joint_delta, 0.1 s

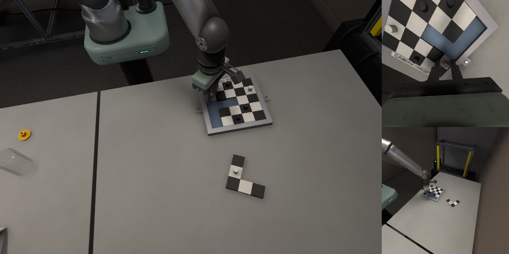R joints -39 33 0 105 1 43 -4, 430 316 876, -2 -1 -100, 67 -74 -1, 25. Torso joints 493. Camera 857 224 1447, -49 2 -87, 17 98 -8

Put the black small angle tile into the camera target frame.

R501490501498500514500501
